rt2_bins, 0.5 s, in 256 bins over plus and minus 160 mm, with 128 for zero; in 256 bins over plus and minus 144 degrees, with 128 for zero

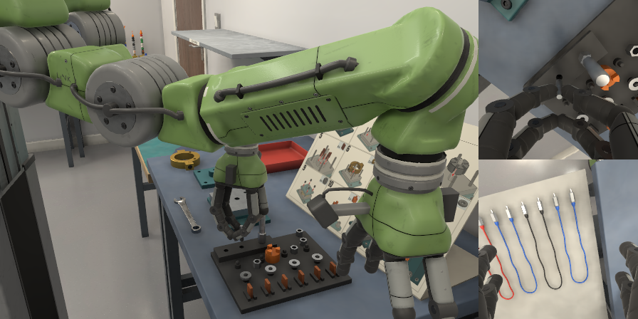R 482 -477 170, 0 0 -100, 0 100 0, 126, tips 18 -74 147, 18 74 147, -18 74 147, -18 -74 147. L 369 -140 70, -7 -11 -99, 85 -53 0, 2, tips 18 10 146, 18 -8 146, -18 -5 145, -18 5 145. Base. Camera 283 -794 481, 13 92 -38, 99 -14 -1

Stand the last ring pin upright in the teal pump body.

0 128 128 128 128 128 128 0 128 128 128 128 128 128 128 128 128 128 128 128 145 197 153 128 128 143 255 128 126 127 128 132 126 128 131 126 128 125 126 128 128 128
